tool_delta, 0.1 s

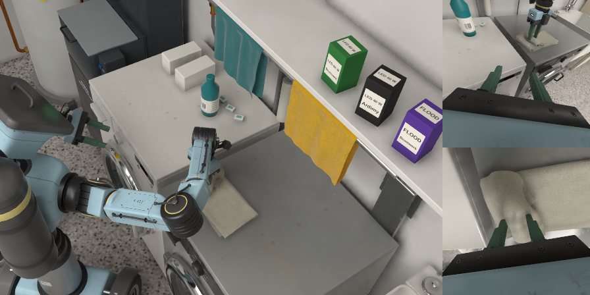R -15 1370 1002, -1 100 0, 66 1 -75, 40. L -352 1275 1096, 89 45 -2, -6 7 -100, 58. Camera 1422, 3 77 64, 100 -3 0

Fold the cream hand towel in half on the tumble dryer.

R500500498500500501500 L500500500
